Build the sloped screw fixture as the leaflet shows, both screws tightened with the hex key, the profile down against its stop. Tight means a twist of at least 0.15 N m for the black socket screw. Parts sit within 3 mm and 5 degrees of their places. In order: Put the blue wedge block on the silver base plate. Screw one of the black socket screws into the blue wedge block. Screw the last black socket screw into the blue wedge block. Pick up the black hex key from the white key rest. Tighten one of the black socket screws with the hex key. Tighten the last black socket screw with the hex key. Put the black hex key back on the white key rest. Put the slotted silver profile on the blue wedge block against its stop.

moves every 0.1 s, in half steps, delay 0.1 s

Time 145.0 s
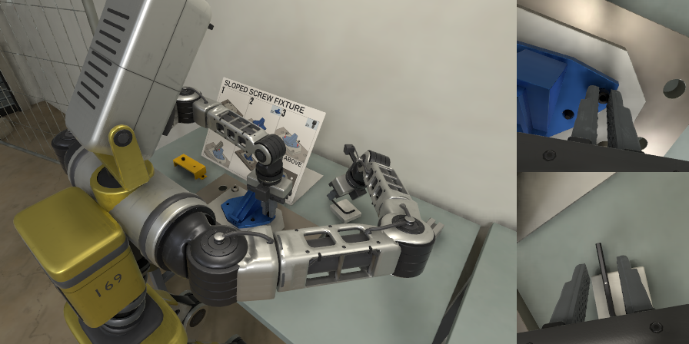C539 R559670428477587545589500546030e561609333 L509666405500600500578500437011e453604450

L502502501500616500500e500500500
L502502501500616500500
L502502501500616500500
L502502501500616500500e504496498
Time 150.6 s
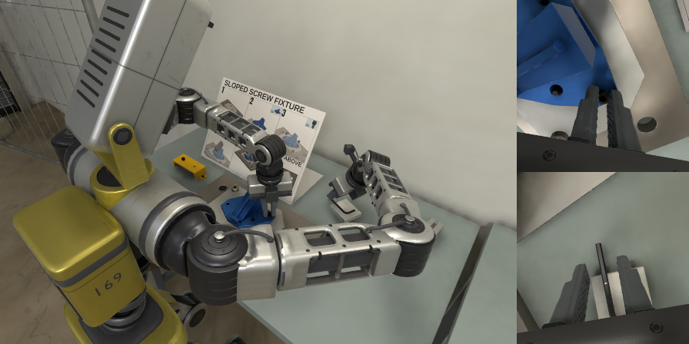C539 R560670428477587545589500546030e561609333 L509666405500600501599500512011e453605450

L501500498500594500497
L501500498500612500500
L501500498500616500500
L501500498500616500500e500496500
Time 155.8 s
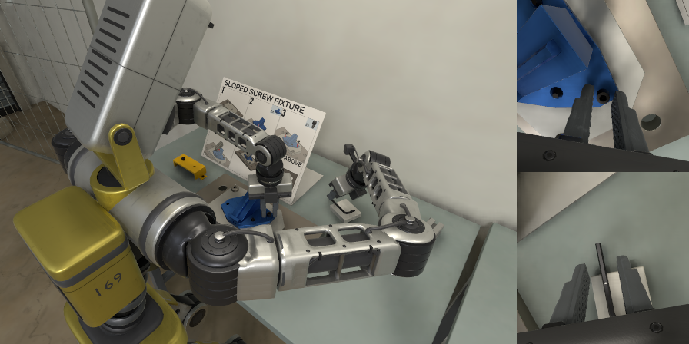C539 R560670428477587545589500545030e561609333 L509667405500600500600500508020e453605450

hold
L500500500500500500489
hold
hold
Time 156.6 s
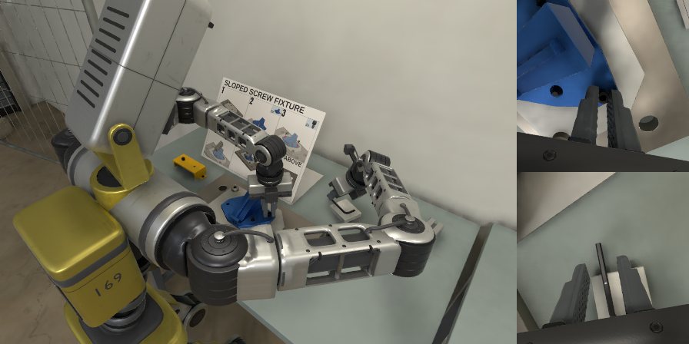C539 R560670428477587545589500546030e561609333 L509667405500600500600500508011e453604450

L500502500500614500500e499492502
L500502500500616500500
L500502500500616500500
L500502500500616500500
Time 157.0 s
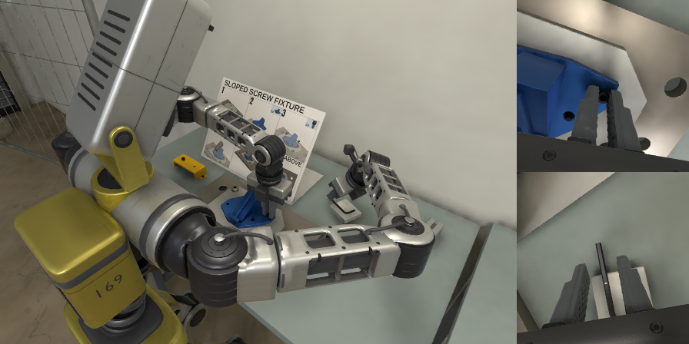C539 R560670428477587545589500545030e561610333 L509667405500600501576500435011e453603450

L500502500500616500500e500496500
L501502498500616500500
L501502498500616500500
L501502498500616500500
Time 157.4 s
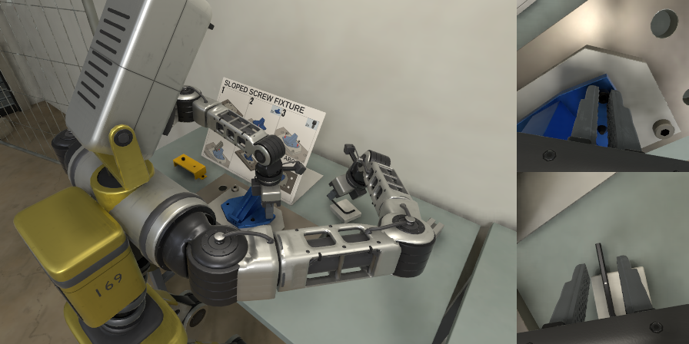C539 R560670428477587545589500545030e561609333 L508667405500600500497500400011e453603450

L501502498500616500500e500498500
L501502498500616500500
L501502498500616500500
L501502498500616500500e499496502
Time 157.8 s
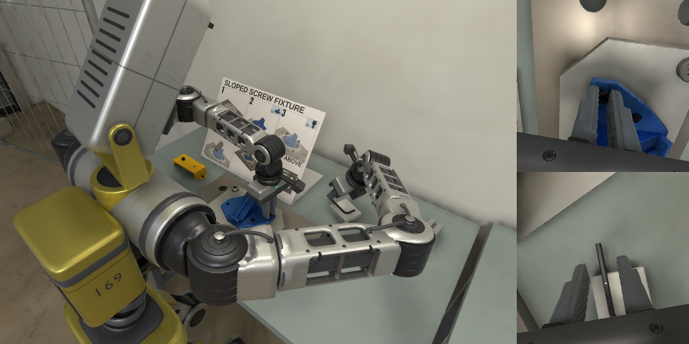C539 R560670428477587545589500546030e561609333 L509667405500600500421500439011e453603450

L501502498500616500500
L501502498500618500500
L499502497498618499500
L499502497498616499500e499494502
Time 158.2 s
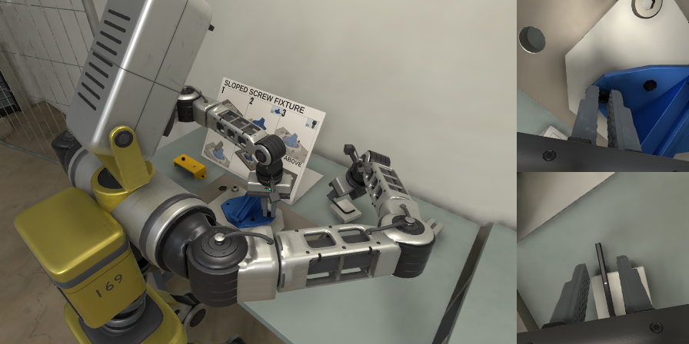C539 R560670428477587545589500545030e561609333 L509667406500600500403500524011e453603450

L499502497500616500500
L499502497500616500500
L499502497500616500500
L499502497500616500500
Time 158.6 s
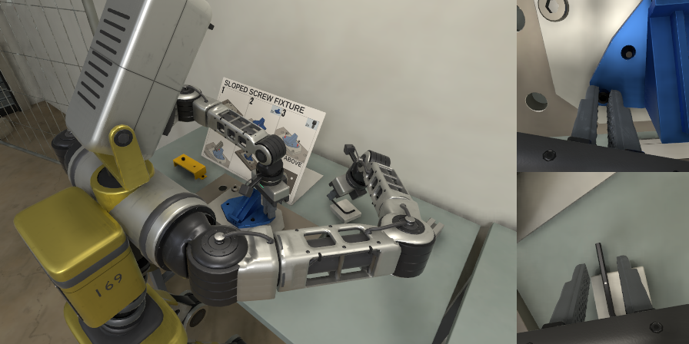C539 R560670428477587545589500545030e561609333 L509667405500600500457500590011e453603450

L498502499500616500500e502494501
L498502499500608500509
L498502499500568500500
hold
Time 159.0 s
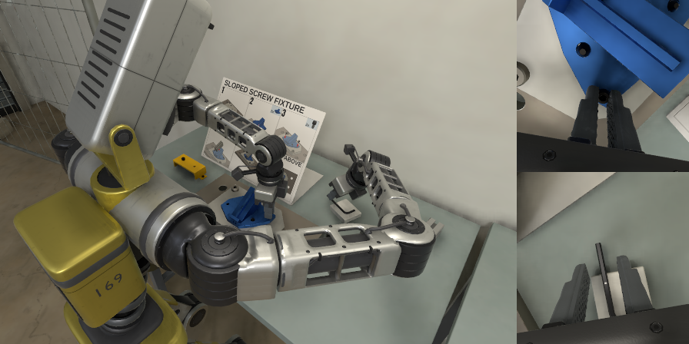C539 R560670428477587545589500545030e561609333 L509667405500600500541500591019e453602450

hold
L502498501500492500500
L502498501500450500500
L500500500500406500500
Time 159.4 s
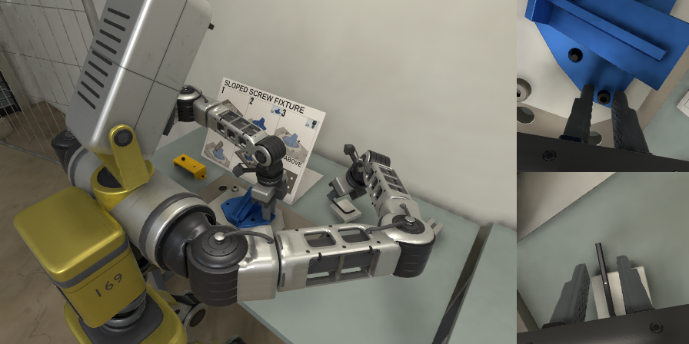C539 R560670428477587545589500546030e561609333 L509667405500600500548500588020e453603450

L500502500500388500500e499498502
L500500500500386500500
L500498500500384500500
L500500500500384500500
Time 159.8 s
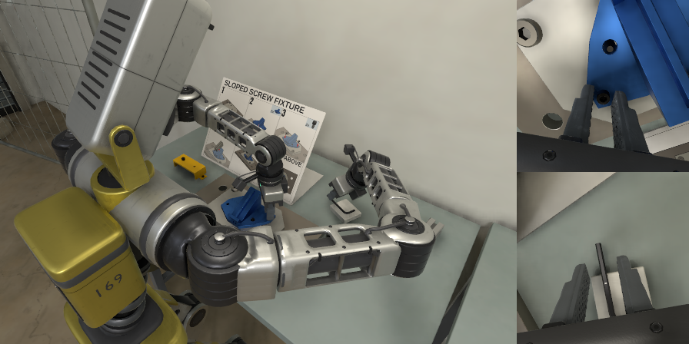C539 R560670428477587545589500546030e561609333 L509667405500600500472500596020e453603450

L500502500500384500500e499496502
L500500500500384500500
L500498500500384500500
L500500500500384500500
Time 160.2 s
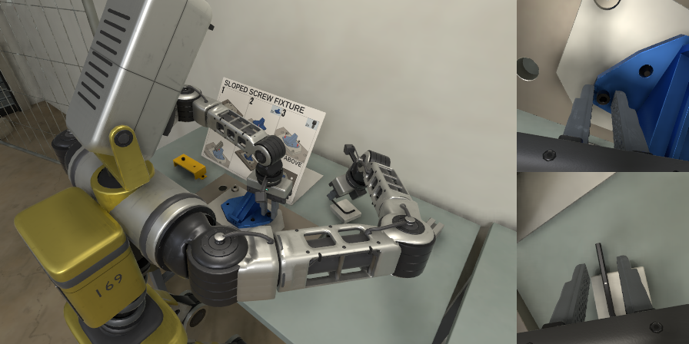C539 R560670428477587545589500546030e561609333 L509667405500600500408500539020e453603450

L500502500500384500500e500500500
L501500498498384499500
L501500498498384499500
L500500500499384502500e500500500
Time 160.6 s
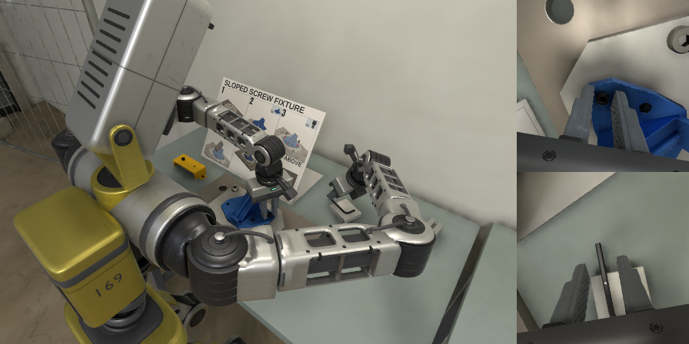C539 R560670428477587545589500545030e561609333 L509667405501600500412501453020e453603450

L500500500499384502500
L500500500500384500500
L500500500500386500500e500500500
L500500500500386500500
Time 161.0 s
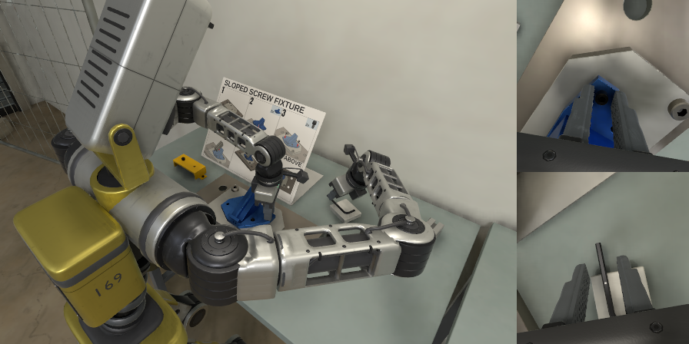C539 R560670428477587545589500546030e561609333 L509667405501600500481500402020e453604450

L500500500500384500500e500500500
L500500500500384500500
L499500502500384500500e499496502
L500500500498384499500
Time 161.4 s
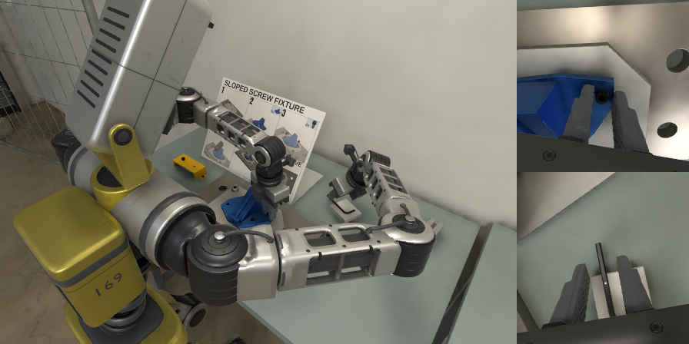C539 R560670428477587545589500546030e561609333 L509667405500600501564500423020e453604450

L500498500498384499500
L500500500500392500500
L500502500500434500500
L500500500500478500500
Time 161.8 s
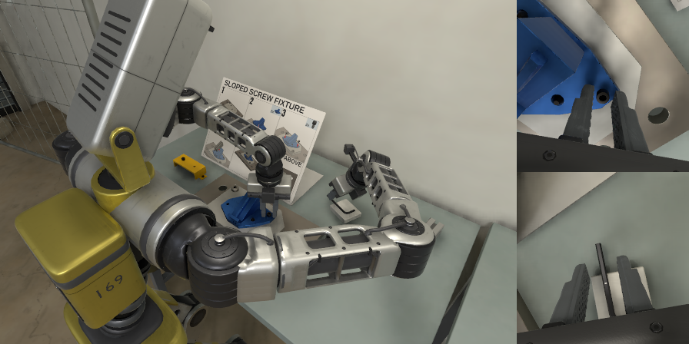C539 R560670428477587545589500545030e561610333 L509667405500600501600500499020e453605450

hold
hold
L500500500500500500489
hold
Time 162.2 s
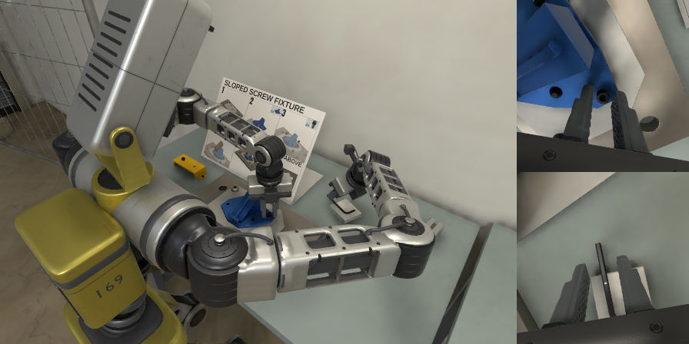C539 R560670428477587545589500545030e561610333 L509667405500600501600500509020e453605450

hold
hold
L500502500500508500500
L500502500500550500497e500494500
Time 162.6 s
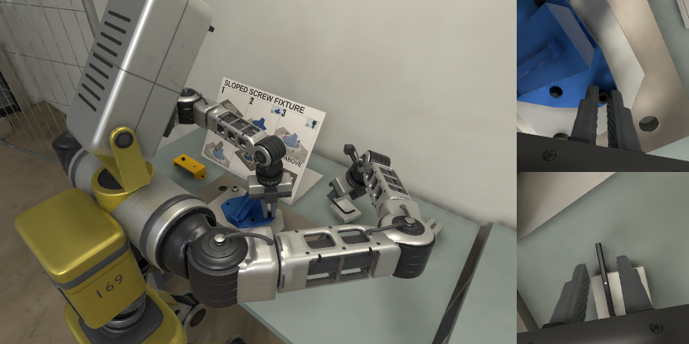C539 R560670428477587545589500545030e561610333 L509667405500600501600500508011e453605450

L500502500500594500497
L500502500500612500497
L500502500500616500500
L500502500500616500500e500498500
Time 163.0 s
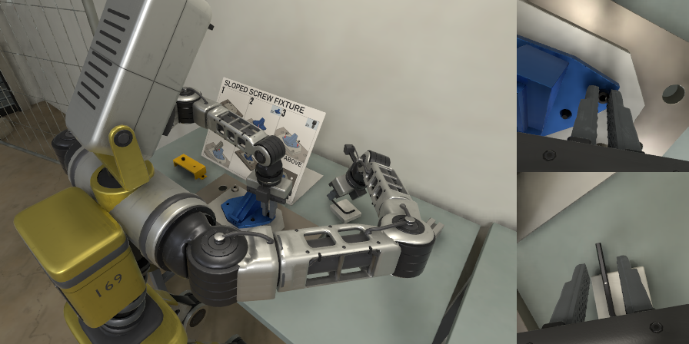C539 R560670428477587545589500546030e561609333 L509667405500600500582500443011e453604450

L500502500500616500500
L500502500500616500500
L500502500500616500500e500498500
L500502500500616500500
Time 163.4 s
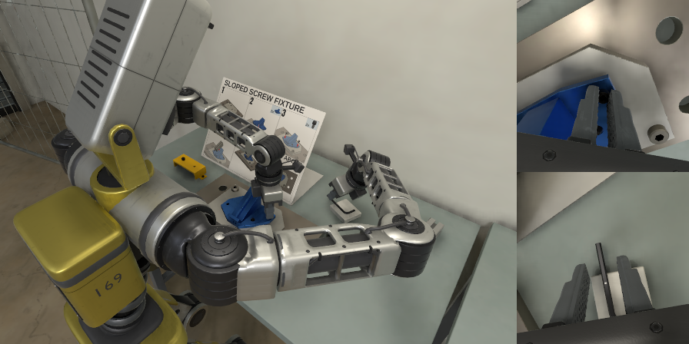C539 R560670428477587545589500546030e561609333 L508667405501600500507500400011e452604451

L500502500500616500500
L500502500500616500500e504496498
L500502500500616500500
L501502498501616498500
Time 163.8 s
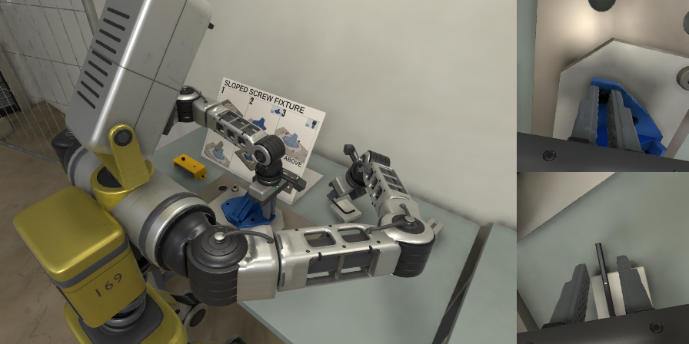C539 R559670428477587545589500546030e561609333 L509667405500600499427500432011e452603451

L501502498501616498500
L501502498500616500500e500498500
L501502498500616500500
L501502498500616500500
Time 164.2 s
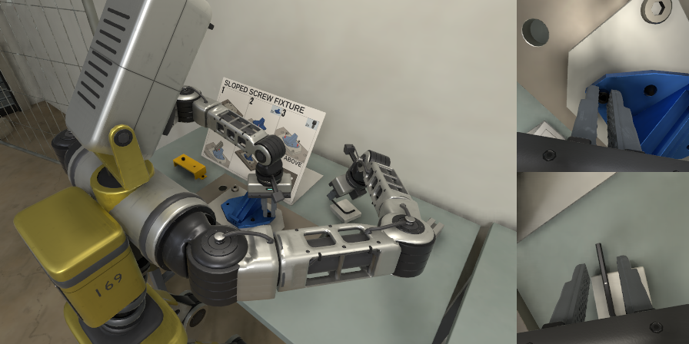C539 R560670428477587545589500545030e561609333 L509667405500600499401500514011e453603450

L501502498500616500500e500500500
L501502498500616500500
L500502500500616500500
L500502500500616500500e499494502
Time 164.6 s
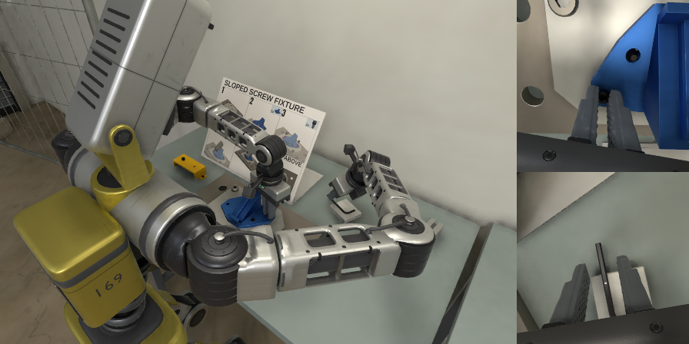C539 R560670428477587545589500545030e561609333 L509667405499600500448500585011e453603450

L500502500500616500500
L500502500500616500500
L500502500500608500509
L500502500500566500500
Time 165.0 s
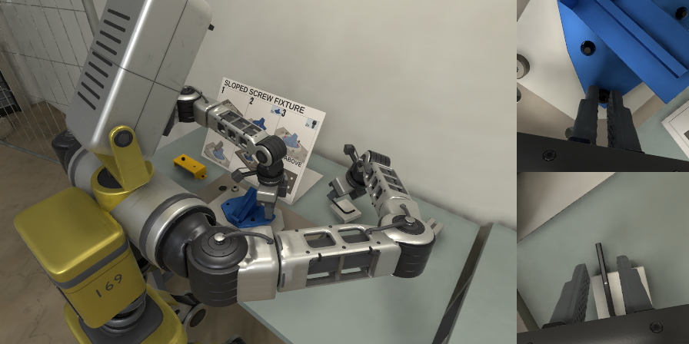C539 R560670428477587545589500545030e561609333 L509667405499600500533500595011e453603450

L500502500500522500500
hold
hold
hold
Re500498500 L500474500500494500500e497480501
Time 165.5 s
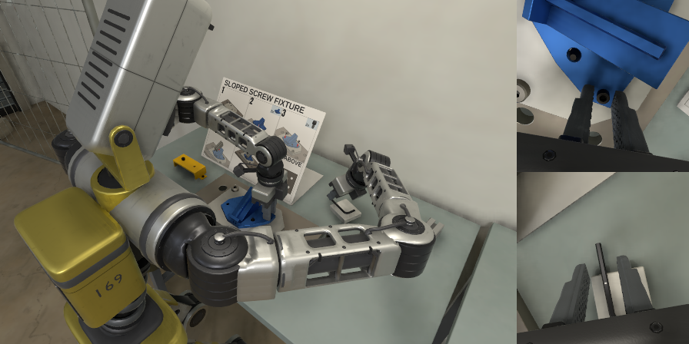C539 R560670428477587545589500545030e561609333 L509667405499600500550500586020e453604450

L499448502500482500500e496466502
L496424502500448500500e494458503
L492416507500414500512e487454506
L474434526500398500500e469458519
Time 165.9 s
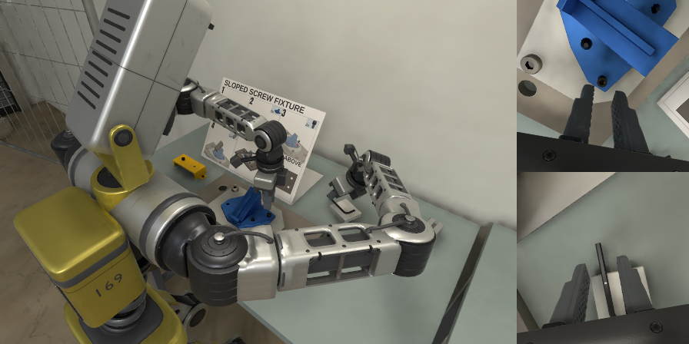C539 R560670428477587545589500546030e561609333 L508655406500600500524500597020e452597450

L452460548500392500500e443470536
L436484565500390500500e423482546
L427496571500390500500e412490546
L425500575499392502500e405494542
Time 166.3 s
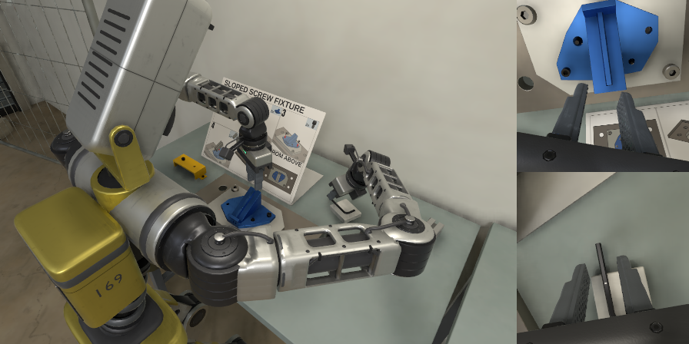C539 R560670428477587545589500546030e561609333 L497647417500600500445500583032e440590458

L425500575499392502500e402496534
L425502575500390500500e400498526
L425502575502390501500e400502519
L424500577501392503500e397500511
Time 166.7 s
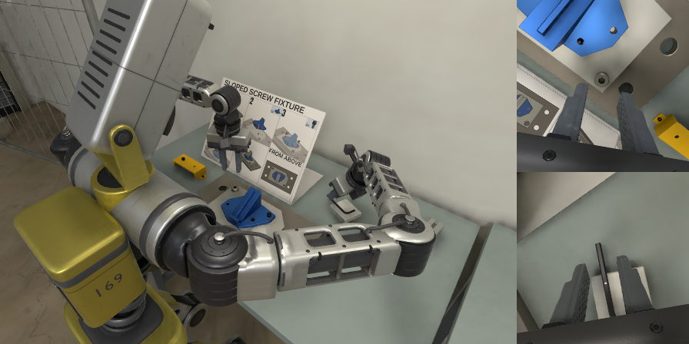C539 R560670428477587545589500546030e561609333 L480647434501600500401501514032e418589466

L422500576499392502500e398502502
L423500574500392500500e399508495
L425500575500392500500e405514489
L425502575499392502500e410512484
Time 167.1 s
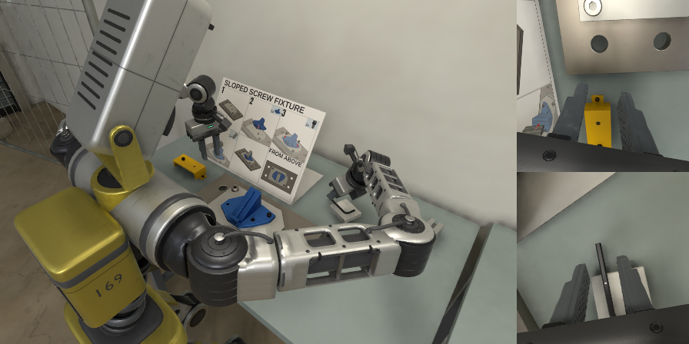C539 R560670428477587545589500546030e561609333 L463647450501600500423501436032e395590466

L425502575499392502500e422512479
L425500575501392503500e426514476
L425502575501392503500e436514475
L433508570500398500500
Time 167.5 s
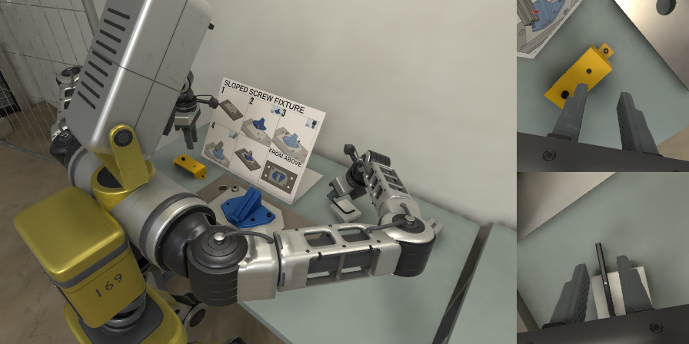C539 R560670428477587545589500546030e561609333 L446647467500600500496500400032e376594462

L439516562500406500500
L453534547502424501500
L470552529502440501500
L485566514500458500500
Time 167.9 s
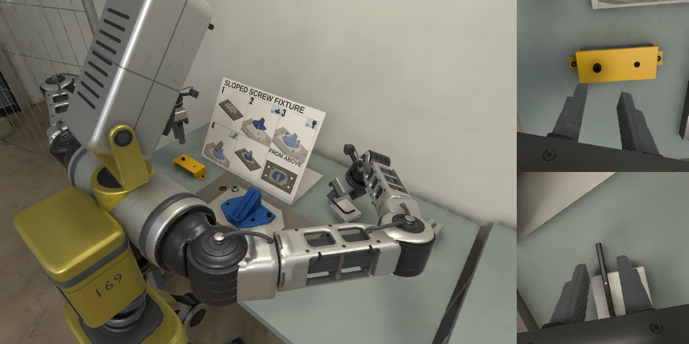C539 R560670428477587545589500545030e561609333 L434653479500600500558500418032e366597457

L495572504500472500500
L500558500500482500500
L503534499500488500500
L500516500
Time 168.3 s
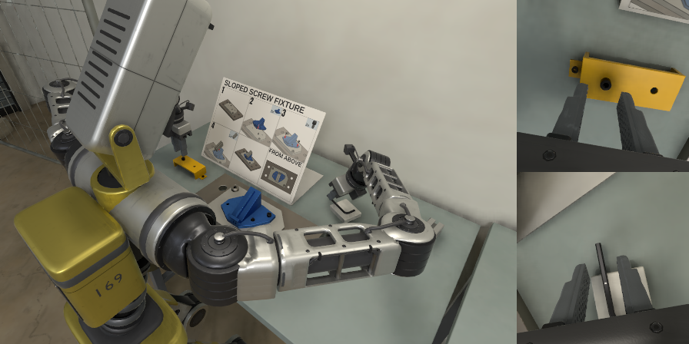C539 R560670428477587545589500545030e561609333 L433666480500600499574500432032e365601457

hold
L500500500
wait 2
L501504498
L503510499
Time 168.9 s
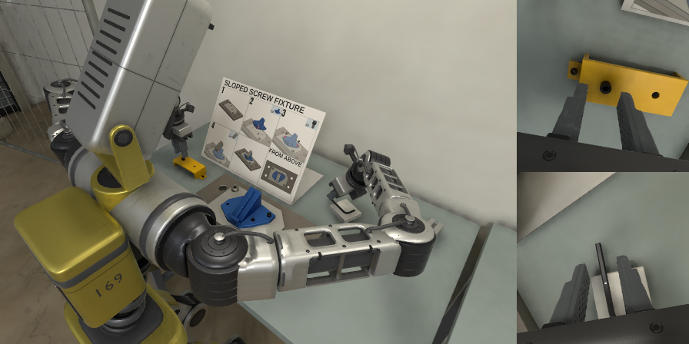C539 R560670428477587545589500545030e561609333 L433668480500600500574500433032e366601457

L503518499500498500500
L503520499
L503518499500498500500
L503512499
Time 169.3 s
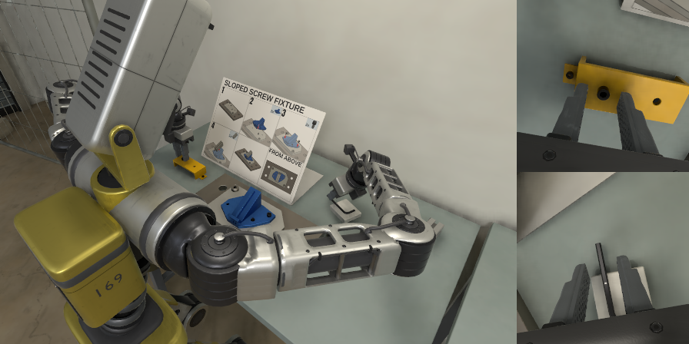C539 R560670428477587545589500545030e561609333 L434671480500600500575500434032e367602457

L502506501
hold
hold
L500500500500498500468
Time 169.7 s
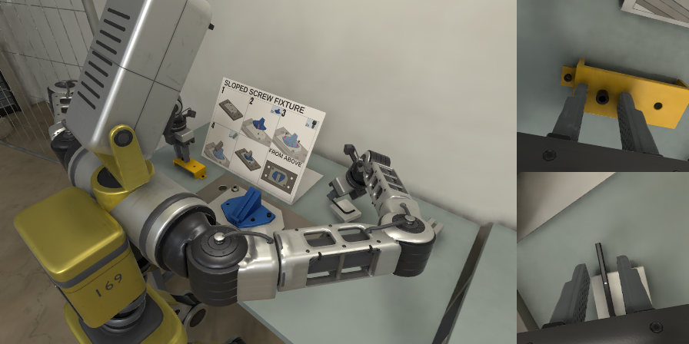C539 R560670428477587545589500546030e561609333 L434673480500600500575500434032e367602458

hold
hold
hold
L500498500
L500492500
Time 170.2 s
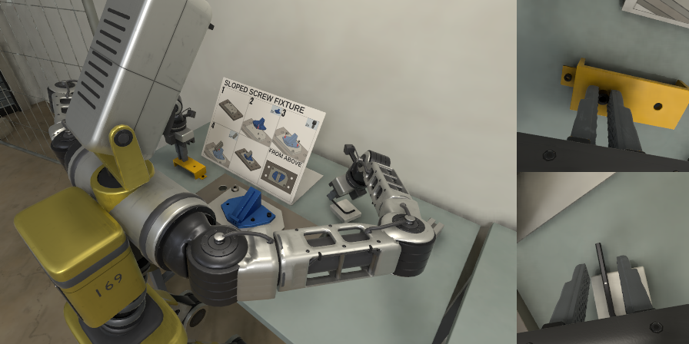C539 R560670428477587545589500545030e561609333 L434673480500600500576500435011e367602458

L500482500
L500470500
L500464500e496486495
L501470498
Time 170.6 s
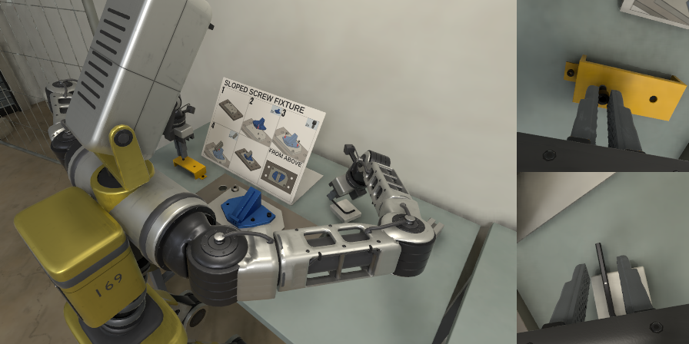C539 R560670428477587545589500546030e561609333 L434668480500600500576500435011e367601457

L500478500
L500490500
hold
hold
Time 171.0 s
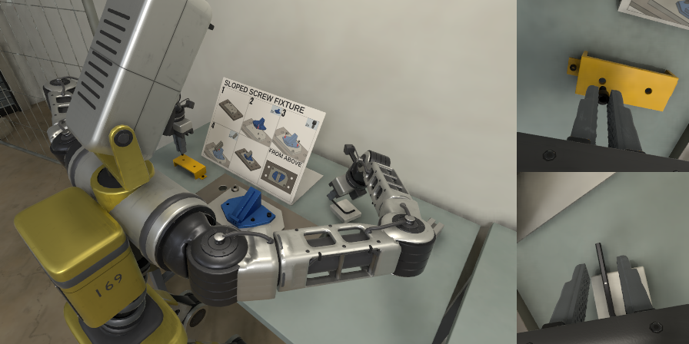C539 R560670428477587545589500546030e561609333 L434664480500600500576500435011e366600457

L509498489500494500500
L520496472500486500500
L536494449502474501500
L550494427500462500500
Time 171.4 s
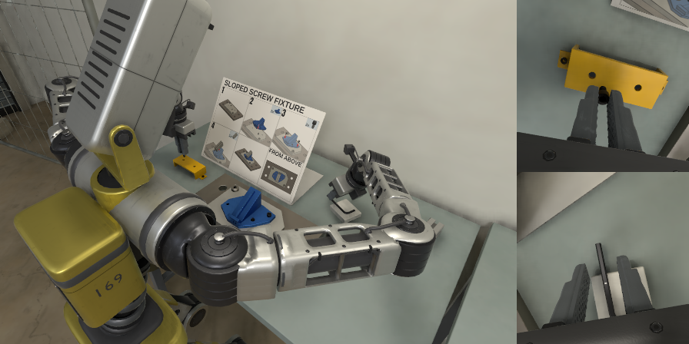C539 R560670428477587545589500545030e561609333 L437663476500600500581500441011e367599458

L559492416498456499500
L564490412498452499500e560482525
L565490410500450500500
L565490410500450500500
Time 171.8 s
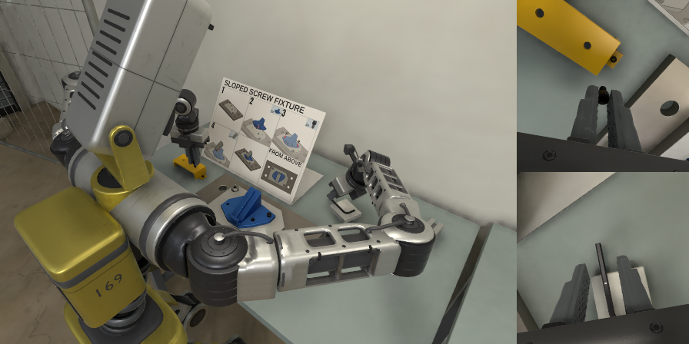C539 R560670428477587545589500545030e561609333 L450661457500600500596500472011e377597463

L563490409498450499500
L563490409498450499500
L566490409498450499500
L565490410500450500500e611482499
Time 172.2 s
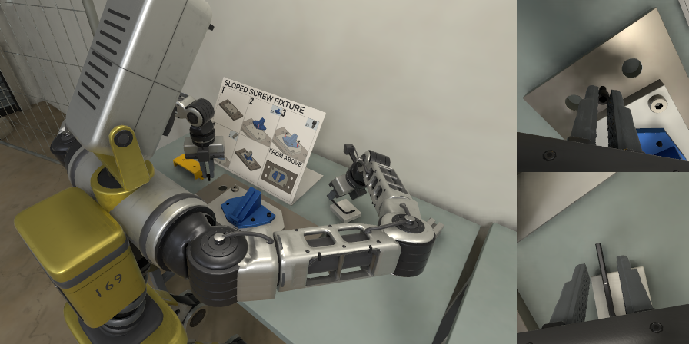C539 R560670428477587545589500545030e561609333 L465659437500600500600500509011e397594467

L563492414501452498500e610480489
L556498422499458497500e598488482
L535516451498472499500
L514528480498488499500
